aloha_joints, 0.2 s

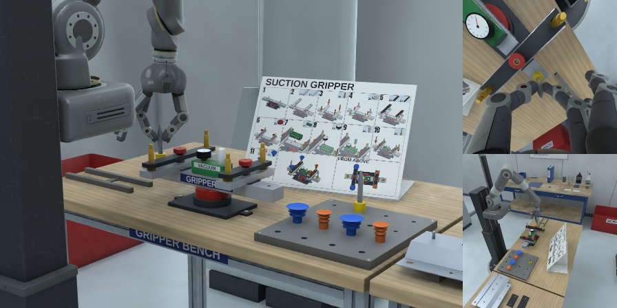R joints 10 35 30 120 -32 39 -107, 486 143 159, -5 6 -100, -67 74 8, 6, tips 0 -16 176, 30 95 176, 0 13 178, -30 106 172. Torso joints 940. Base. Camera -924 -1084 555, 79 57 -24, 58 -81 -1
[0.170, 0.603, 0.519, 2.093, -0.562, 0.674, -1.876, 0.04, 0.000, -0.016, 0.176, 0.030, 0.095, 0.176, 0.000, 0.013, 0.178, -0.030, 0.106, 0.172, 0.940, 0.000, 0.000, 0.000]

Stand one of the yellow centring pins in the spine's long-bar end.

[0.165, 0.611, 0.513, 2.093, -0.566, 0.664, -1.869, 0.00, 0.000, -0.001, 0.170, 0.030, 0.094, 0.176, 0.000, -0.008, 0.168, -0.030, 0.108, 0.170, 0.940, 0.000, 0.000, 0.000]
